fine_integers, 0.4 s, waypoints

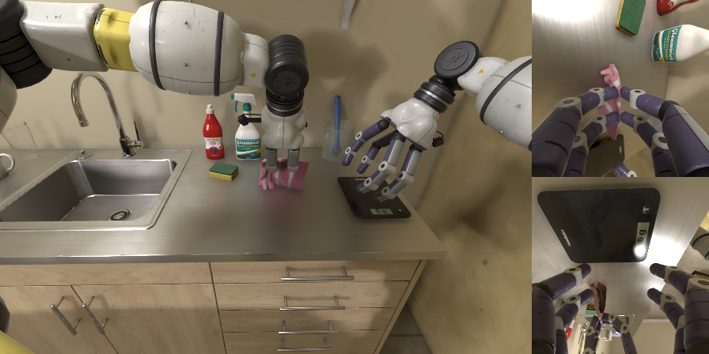R 831 -6 1022, -17 45 -88, -93 -37 0, 119, tips 30 -72 235, 29 73 235, -29 72 235, -29 -72 235. L 815 239 1039, 48 15 -87, 83 26 50, 0, tips 30 10 234, 29 -15 234, -29 -13 234, -29 12 235. Camera 155 33 1407, 78 31 -54, 37 -93 0
83066,-569,102153,-23198,15679,5876,11948,2997,-7218,23511,2948,7290,23468,-2948,7225,23491,-2948,-7219,23488,81489,23940,103920,16350,22358,5963,0,2997,1002,23404,2948,-1529,23411,-2948,-1344,23432,-2948,1197,23490

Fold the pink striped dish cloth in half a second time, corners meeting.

83041,-530,102169,-23216,15674,5869,11932,2996,-7239,23510,2948,7260,23532,-2948,7265,23492,-2948,-7261,23489,74822,21892,100781,16221,22083,6314,0,2986,-1158,22321,2948,1720,21840,-2948,1900,21788,-2948,-2193,21712
